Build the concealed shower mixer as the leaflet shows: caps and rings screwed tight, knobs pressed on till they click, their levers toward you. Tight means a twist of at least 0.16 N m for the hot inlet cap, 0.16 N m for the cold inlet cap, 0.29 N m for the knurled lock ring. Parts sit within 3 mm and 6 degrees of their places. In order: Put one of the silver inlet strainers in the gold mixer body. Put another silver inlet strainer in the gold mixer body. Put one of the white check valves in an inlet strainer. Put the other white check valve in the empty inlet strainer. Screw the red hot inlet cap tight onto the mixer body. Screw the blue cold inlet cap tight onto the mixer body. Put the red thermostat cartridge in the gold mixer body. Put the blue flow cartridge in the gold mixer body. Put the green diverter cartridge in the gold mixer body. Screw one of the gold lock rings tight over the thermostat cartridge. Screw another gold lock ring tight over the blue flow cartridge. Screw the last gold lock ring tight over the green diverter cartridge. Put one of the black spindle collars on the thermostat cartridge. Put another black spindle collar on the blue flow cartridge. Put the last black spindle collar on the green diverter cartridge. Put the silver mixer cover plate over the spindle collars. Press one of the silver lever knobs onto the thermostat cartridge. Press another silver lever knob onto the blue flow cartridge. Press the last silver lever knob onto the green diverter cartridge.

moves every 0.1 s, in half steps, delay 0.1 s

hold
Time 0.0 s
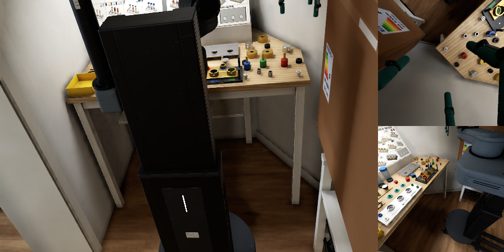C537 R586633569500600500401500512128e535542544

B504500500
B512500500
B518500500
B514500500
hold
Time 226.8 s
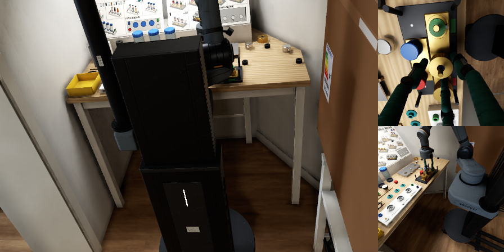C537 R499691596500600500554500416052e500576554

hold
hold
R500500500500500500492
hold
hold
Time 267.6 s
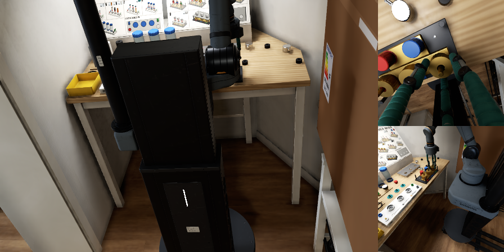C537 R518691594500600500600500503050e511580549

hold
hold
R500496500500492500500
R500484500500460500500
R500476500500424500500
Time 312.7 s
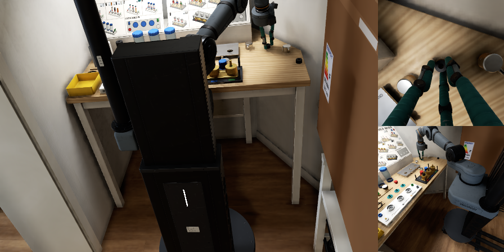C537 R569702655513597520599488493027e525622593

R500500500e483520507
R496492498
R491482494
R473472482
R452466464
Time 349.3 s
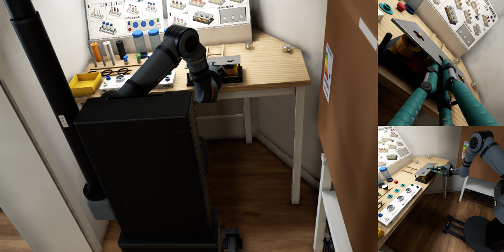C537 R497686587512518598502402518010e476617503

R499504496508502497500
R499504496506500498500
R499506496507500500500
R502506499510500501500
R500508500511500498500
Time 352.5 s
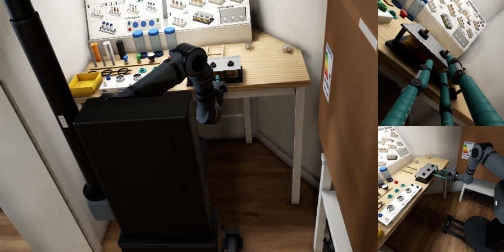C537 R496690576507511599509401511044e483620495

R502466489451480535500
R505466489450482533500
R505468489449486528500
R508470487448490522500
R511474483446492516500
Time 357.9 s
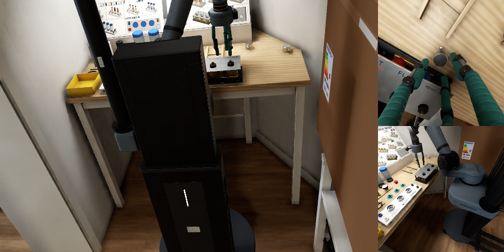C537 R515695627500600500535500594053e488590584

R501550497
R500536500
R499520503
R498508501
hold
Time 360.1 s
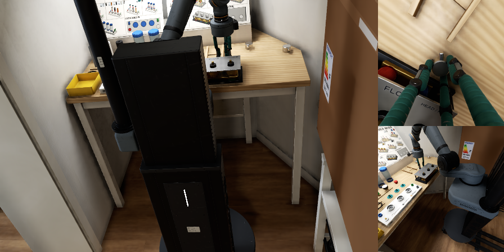C537 R514701627500600500535500594036e489594586

hold
hold
hold
R500490500
R500476500
R500456500
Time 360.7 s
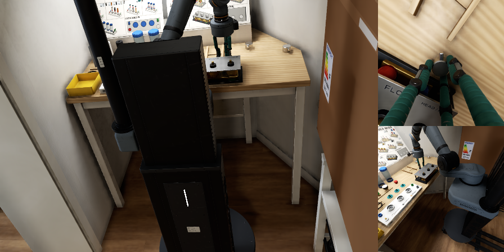C537 R515700627500600500535500594036e488593585

R499440498
R495434496500492500500
R490438492500478500500
R479454483498456501500
R466470474498434501500
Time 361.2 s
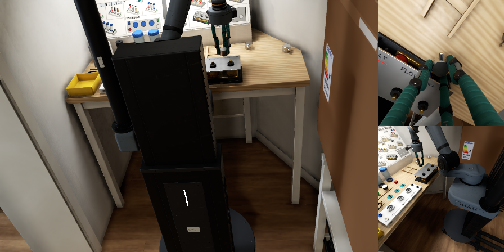C537 R513684626500600501523499597036e484585579

R460480468498420501500
R457482466497412499500
R455486465498408501500
R455488465498408501500
R455490465498408501500
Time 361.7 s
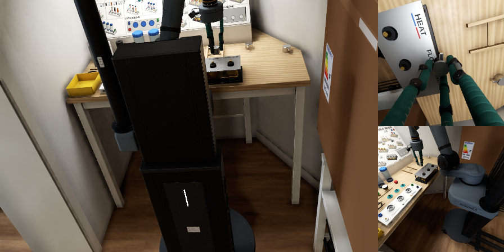C537 R501679616500600501440500580036e477577569

R455490465498408501500
R455490465498408501500
R455488467498408501500
R454488466498408501500
R455490465498408501500
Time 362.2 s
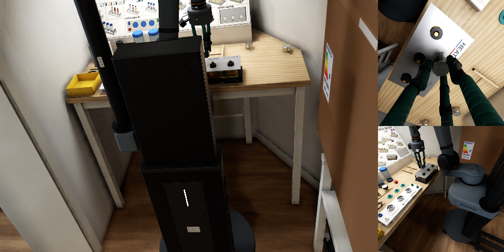C537 R490676607500600501401500514036e470571559

R458492465498410501500
R460494468498418501500
R469502475498436501500e484496479
R479510483498458501500
R490514492498478501500
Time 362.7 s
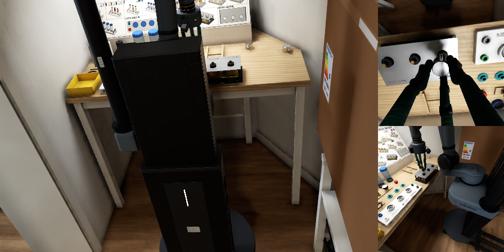C537 R479676598500600500418500443036e466569551

R496512498
hold
hold
hold
R501502502
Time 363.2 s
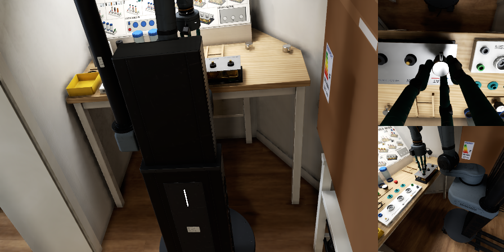C537 R479677598500600500420499440036e466569552

R503506505
R505508504
R503510501
R500510500502500499500
R500508500
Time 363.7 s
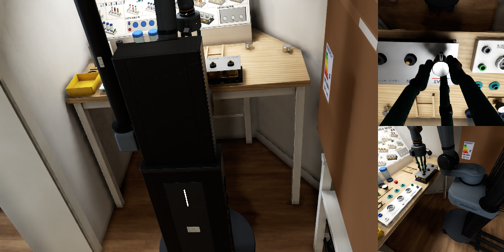C537 R479680599500600500420500440036e466570554

R500506500
R500508500
R500508500
R500508500
R500506500
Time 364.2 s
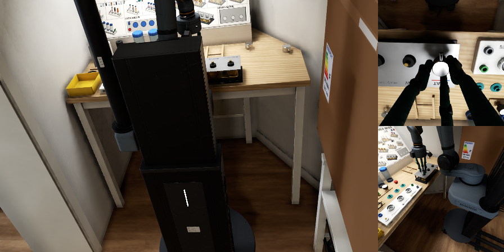C537 R479682599500600500420500440036e467570555

hold
hold
R500500500
hold
hold
hold
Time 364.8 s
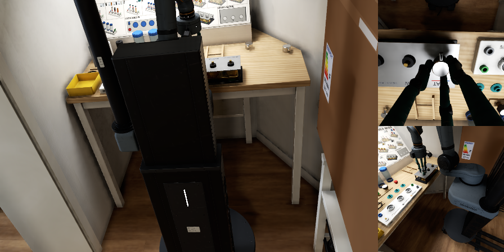C537 R479682599500600500420500440036e467570555

R500500500500500500514
R500500500500500500512
hold
hold
R500498500
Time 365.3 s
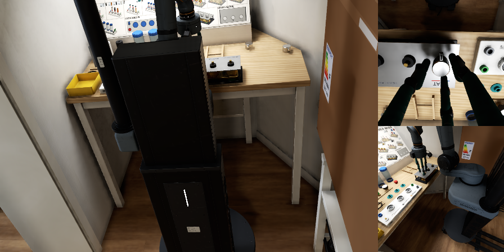C537 R479682599500600500420500440048e466570555

R502492499
R504482502
R515468512
R530464524502502499506
R552474547503504498500
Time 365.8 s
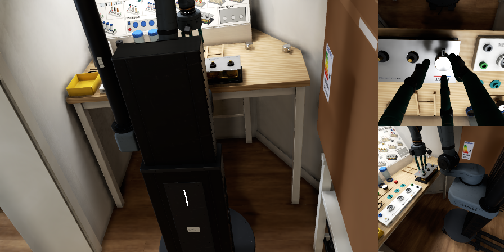C537 R482676601501600501420501440049e468570553

R569488562503506498500
R579498570503506498500
R581500574506506498500
R581500574508506497500
R581500574508506497500
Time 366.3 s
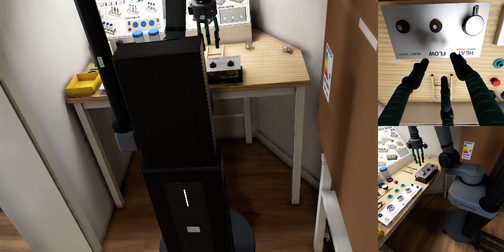C537 R503674620502600504417504445054e481575568

R582502575508506497500
R583502577508504497500
R583502577509504496500
R582500575509506496500
R581500574509506496500
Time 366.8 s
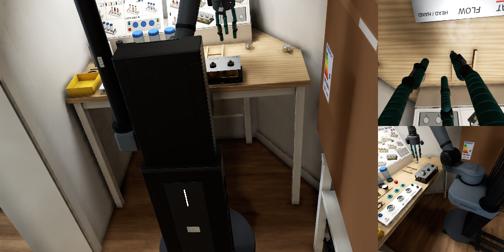C537 R524674641504600509414508450054e496587583

R577500571508506497500
R570500564508506497500
R566502557507504496500
R555512548505502497500
R543530541506502498500
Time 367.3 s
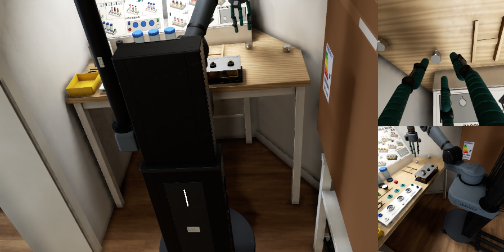C537 R542675656507599513412512454054e511608595

R529548529
R513560516
R503556508
R499540503
R501522502
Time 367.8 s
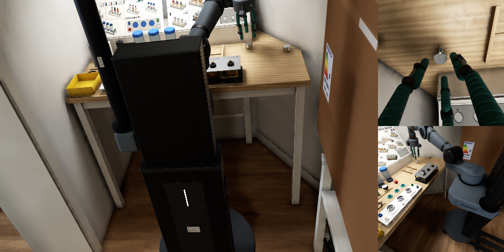C537 R546689660507599514412513454054e513616597

R501508502
hold
hold
hold
hold
R501508502
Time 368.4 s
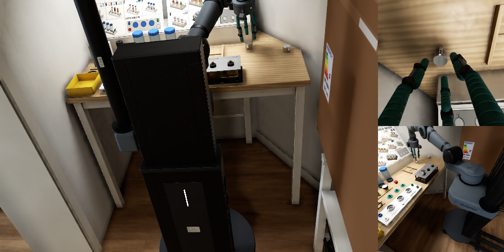C537 R546690660507599515412513454054e513615597

R503516501
R503530505
R503540505
R503542508
R504534507
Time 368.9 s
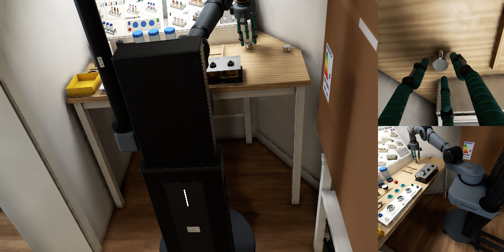C537 R547698661507599515412513454054e514620599

R503522505
R501512502
R500504500
hold
hold
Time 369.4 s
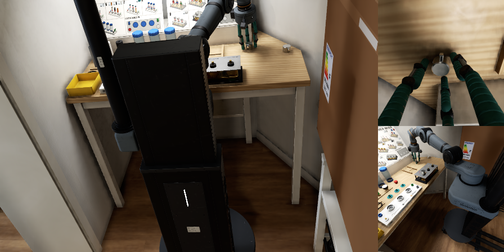C537 R547701662507599515412513454054e514622599

R500500500500500500477
hold
hold
hold
hold
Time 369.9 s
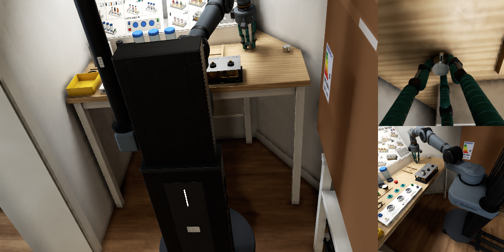C537 R547701662507599515412513454038e514622599

hold
R500500500500500500492
hold
hold
hold
R499488498
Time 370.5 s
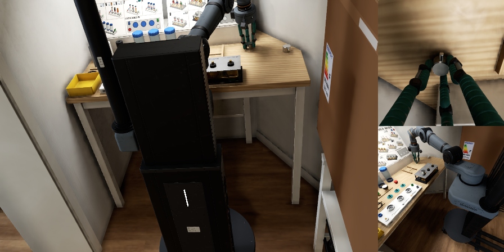C537 R547701662507599515412513454037e514622599

R497476495500500500504
R484464479
R469458460500498500500
R455458438499494498500
R443466420497492499500
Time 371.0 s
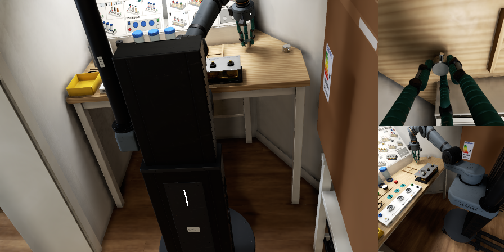C537 R543693656508598516413514453037e508603593

R438472412497492502500
R437474410497492502500
R433474412496494501500
R431474412494494502500
R429474413494492502500
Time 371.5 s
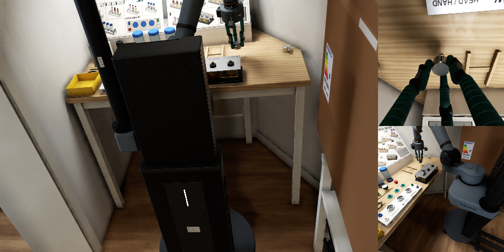C537 R526685633507598517416515448037e493581575

R432474413497492502500
R434474414497492502500
R434474414495492503500
R433474415495492503500
R437476417497492502500
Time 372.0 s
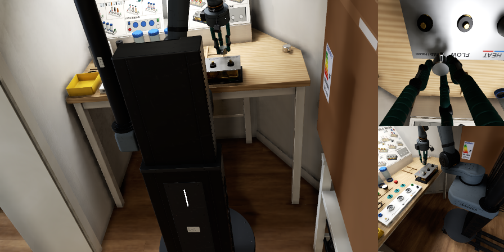C537 R507677608505598517421515441037e477570554

R449488433496494501500
R464502452496496501500
R483512473
R496514491
R501510497
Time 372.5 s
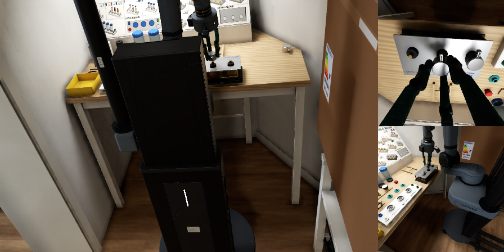C537 R499677596505599516422514438037e470569544

hold
hold
hold
R500500500497500502500
R499504503492502503500
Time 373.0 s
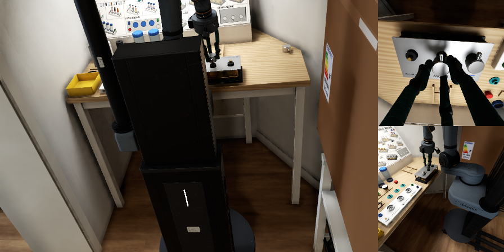C537 R499678596504599515422513438037e471569545

R499506503491502504500
R498508501494502502500
R500506500
R499508498
R500508500
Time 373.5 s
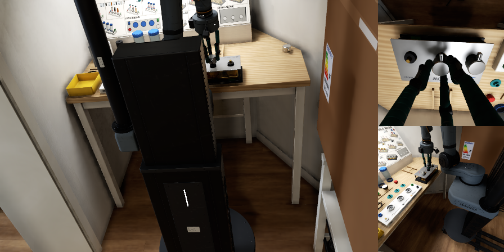C537 R498680596503599510421509439037e473569549

R500508500
hold
R500502500
hold
hold
hold
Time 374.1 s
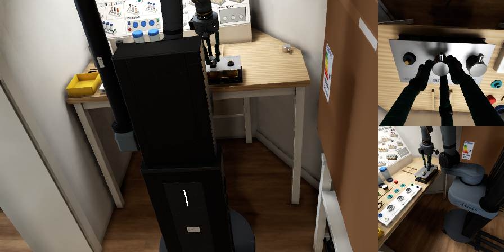C537 R499681596503599510421509439037e473569550

R500500500500500500515
R500500500500500500509
hold
hold
R500500500494502502500
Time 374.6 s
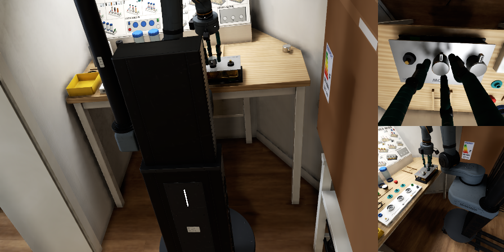C537 R498681596503599510421509439046e473569550

R501500502484508505500
R502502503483510506500
R501502502488506503500
hold
hold
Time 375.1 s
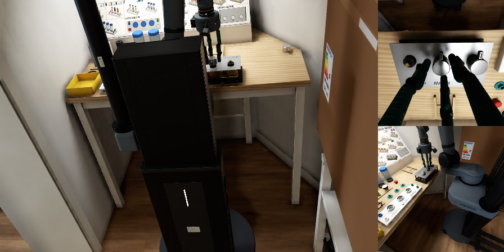C537 R499681597500600499418500443046e476571556

R500500500502500499484
hold
hold
hold
hold
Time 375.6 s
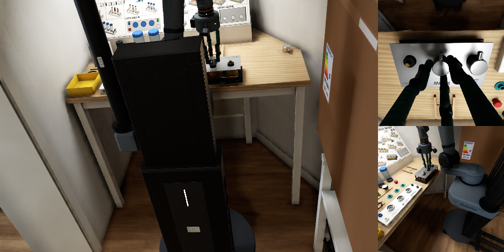C537 R499681597501600500418501443037e476571556

hold
R500500500500500500492
hold
hold
hold
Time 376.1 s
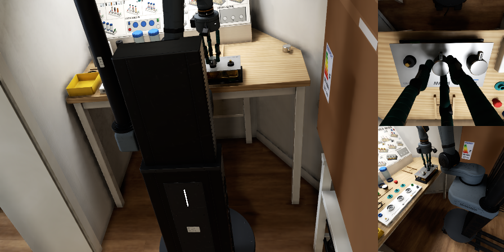C537 R499681597501600500418501443036e476571556

R500500500500500500504
hold
hold
R500502500
R500504500501498502500
R500506500
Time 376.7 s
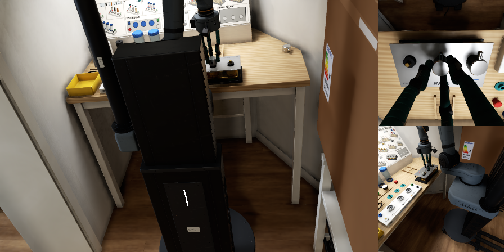C537 R499681597500600500418501442036e476571556

R500508500
hold
hold
R501500502500500500500
hold
hold
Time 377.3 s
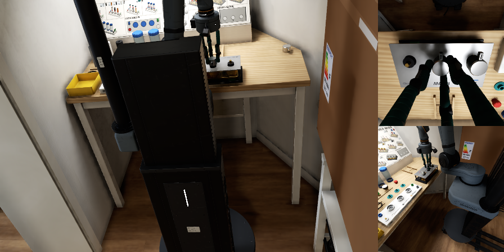C537 R499681597500600500418500442036e476571556

hold
R501500502500500500515
R501500502500500500512
hold
hold
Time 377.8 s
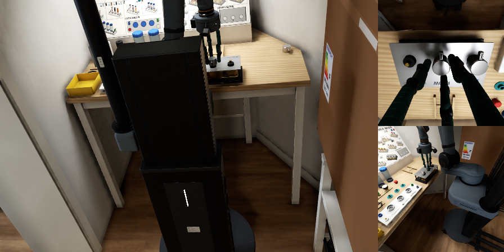C537 R499681597500600500418500442048e476571556

hold
R499494498
R499486498
R509472503
R524462511502498499506
R549468521502496499500
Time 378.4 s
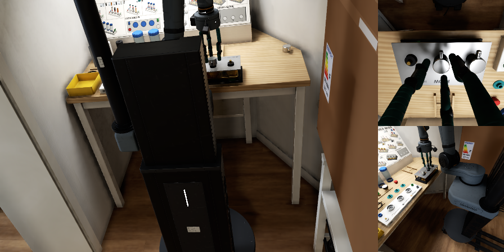C537 R500677597501600501418501442048e476570554

R573482531503494498500
R589494538504494495500
R596500540506492494500
R597500542506492494500
R598500544506492494500
